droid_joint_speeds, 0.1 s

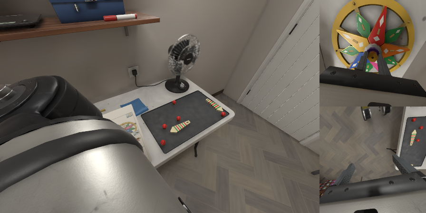R joints 104 32 -68 101 -71 116 -104, 385 -121 1201, 0 0 -100, 0 100 0, 110. L joints 104 137 -124 65 91 -64 -81, -71 685 814, 0 -1 -100, 21 98 -1, 28. Torso joints 456. Base. Head 49 46. Camera 93 60 1330, 46 52 -72, 75 -66 0

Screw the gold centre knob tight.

[0.00, 0.01, 0.00, 0.00, 0.00, 0.00, -0.01, 0.00, -0.04, 0.02, 0.00, 0.09, -0.07, 0.05, -1.38, 1.00, 0.000, 0.000, 0.000, 0.00, 0.00, 0.00]
